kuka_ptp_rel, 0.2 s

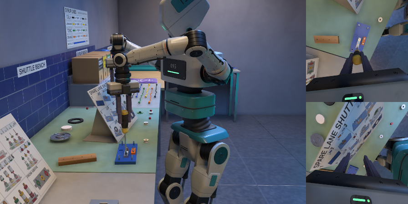R joints 124 44 -101 113 -63 92 -7, 380 -170 250, 0 1 -100, -97 26 0, 54. L joints 123 24 -124 85 -58 76 132, 507 146 185, -1 0 -100, -99 10 1, 29. Torso joints 386. Base. Camera 1031 1238 565, -51 -83 -24, -85 52 -1

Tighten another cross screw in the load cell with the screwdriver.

L: PTP_REL {A1 -2.10, A2 0.89, A3 3.47, A4 -0.03, A5 -2.88, A6 2.08, A7 -20.68}
L: GRIP(0.0)
